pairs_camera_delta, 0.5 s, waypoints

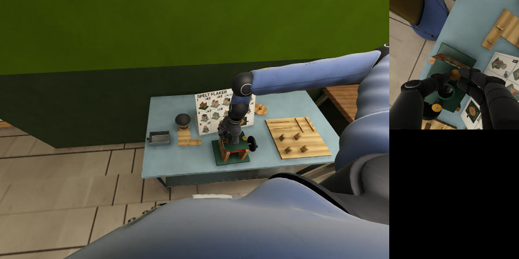R 183 53 811, 0 54 84, -51 -72 47, 15, tips 0 -20 176, 15 19 178, -15 18 177. Base. Camera 893, 0 -54 -84

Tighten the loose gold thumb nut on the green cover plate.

position x=+2 y=-1 z=+1 rotation rx=-0.3 ry=-26.7 rz=-41.2 grip=+2 thumb thumb_x=+0 thumb_y=-1 thumb_z=+1 index index_x=+0 index_y=+0 index_z=+0 middle middle_x=+0 middle_y=+2 middle_z=+1 | base forward=+0 left=+0 turn_left=+0.0
